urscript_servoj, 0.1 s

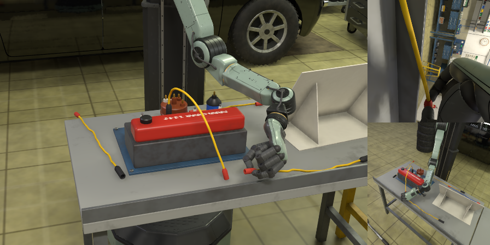R joints -48 27 58 -66 -65 13, 655 324 71, 47 -73 -50, 84 54 0, 3, tips 22 39 129, 24 69 131, 8 54 76, -13 52 68. Torso joints 680. Base. Camera 1865 279 843, -88 -11 -46, -13 99 2
servoj([-0.8448, 0.4723, 1.0163, -1.1526, -1.1321, 0.2310])
rq_move(249)
set_thumb([0.022, 0.039, 0.129])
set_index([0.024, 0.069, 0.131])
set_middle([0.008, 0.054, 0.076])
set_ring([-0.013, 0.052, 0.068])
set_torso([0.680])
set_base([0.000, 0.000, 0.0000])

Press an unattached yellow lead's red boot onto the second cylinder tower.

servoj([-0.8314, 0.5190, 0.9121, -1.1852, -1.0904, 0.2796])
rq_move(255)
set_thumb([0.024, 0.052, 0.123])
set_index([0.026, 0.058, 0.125])
